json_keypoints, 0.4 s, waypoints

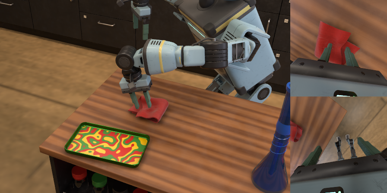R 459 20 205, 0 0 -100, 0 -100 0, 110. L 556 317 40, -24 17 -95, 79 -53 -30, 40. Camera 965 1404 891, -29 -76 -57, -94 35 1
{"right": {"points": [459.3, 19.8, 325.4, 459.3, 84.9, 205.4, 459.3, -45.1, 205.3]}, "left": {"points": [585.0, 296.4, 154.3, 579.8, 301.1, 30.8, 532.3, 333.2, 48.6]}}

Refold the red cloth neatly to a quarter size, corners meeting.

{"right": {"points": [459.3, 19.7, 325.4, 459.4, 84.8, 205.4, 459.4, -45.2, 205.3]}, "left": {"points": [570.1, 305.4, 189.2, 586.3, 295.7, 66.9, 536.8, 329.1, 72.4]}}
